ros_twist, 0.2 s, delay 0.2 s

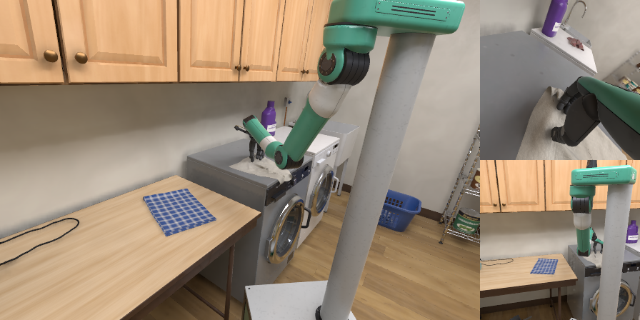R 160 -642 870, 2 -1 -100, -73 -68 -1, 42, tips 20 26 153, 30 89 154, 6 88 154. Camera 517 780 1393, -17 -92 -35, -99 15 8

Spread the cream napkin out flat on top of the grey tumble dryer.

twist: {linear: {x: -0.001, y: -0.130, z: 0.000}, angular: {x: 0.00, y: 0.00, z: 0.04}}
gripper: {position: 0.041}
thumb: {thumb_x: 0.000, thumb_y: 0.000, thumb_z: 0.000}
index: {index_x: 0.000, index_y: 0.000, index_z: 0.000}
middle: {middle_x: 0.000, middle_y: 0.000, middle_z: 0.000}
